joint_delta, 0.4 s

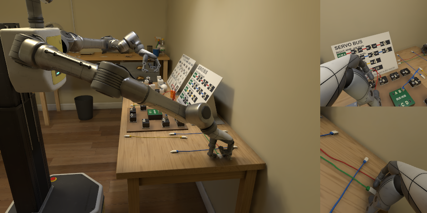R joints 69 48 -95 57 73 -27 42, 838 -398 765, 0 0 -100, 100 0 0, 12, tips 16 30 122, 18 71 123, 7 47 80, -11 44 71. L joints 57 68 -54 133 53 -65 90, 598 148 1011, -1 -42 -91, -100 0 1, 16, tips 16 -28 122, 18 -73 124, 7 -47 80, -11 -44 71. Torso joints 678. Base. Camera 488 -1171 1285, 12 93 -35, 99 -12 1

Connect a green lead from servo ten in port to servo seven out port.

R499498500496501501498497t501503500i500497501m500500499r500500500 L500499500499500500499501t500500500i500501500m500500500r500500500 B500500500
